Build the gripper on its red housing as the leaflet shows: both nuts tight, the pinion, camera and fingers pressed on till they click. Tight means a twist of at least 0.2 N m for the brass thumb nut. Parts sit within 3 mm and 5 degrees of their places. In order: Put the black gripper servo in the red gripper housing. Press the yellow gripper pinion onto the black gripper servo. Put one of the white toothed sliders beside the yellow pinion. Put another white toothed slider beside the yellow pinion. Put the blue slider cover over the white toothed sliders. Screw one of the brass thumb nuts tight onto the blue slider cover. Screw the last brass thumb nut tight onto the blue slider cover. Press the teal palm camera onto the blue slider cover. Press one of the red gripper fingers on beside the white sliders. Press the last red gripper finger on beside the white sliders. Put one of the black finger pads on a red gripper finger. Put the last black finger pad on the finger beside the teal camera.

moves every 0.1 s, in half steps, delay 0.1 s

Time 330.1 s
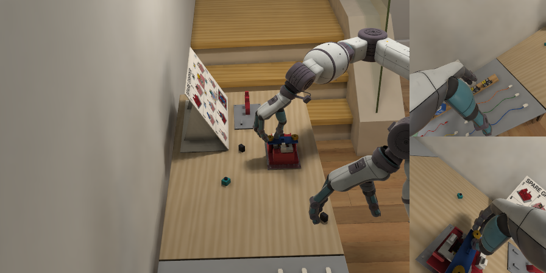C532 R546785696500600500401500489017t522536652i534574654m509573654e657737777 L571722511500600500600500497119t521514652i530370654m506370654e646755457

Rt503526491i497482494m499483494
Ri497481494
Rt502526491
R502502499m498483492
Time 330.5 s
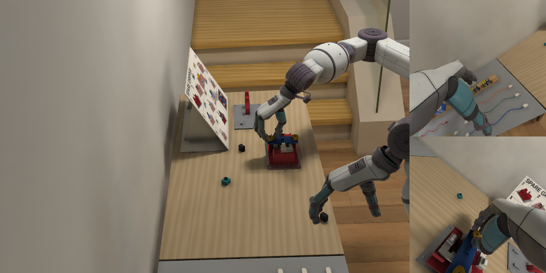C532 R546785696499600500401499490015t522537652i534573655m509572655e657737777 L571722511500600500600500497119t521514652i530370654m506370654e646755457

hold
R504504500
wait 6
R503504501499514498500
R503504501499526498500
R502504499500530500500
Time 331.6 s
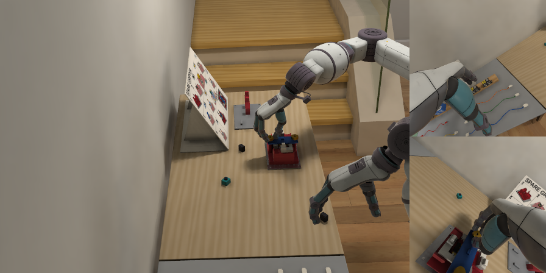C532 R546785696500600500400500493014t521537652i534572655m508571654e657737777 L571722511500600500600500497119t521514652i530370654m506370654e646755457

R502504499502530499500
R503504501502530499500
R503502501500530500500
R504502500500530500500
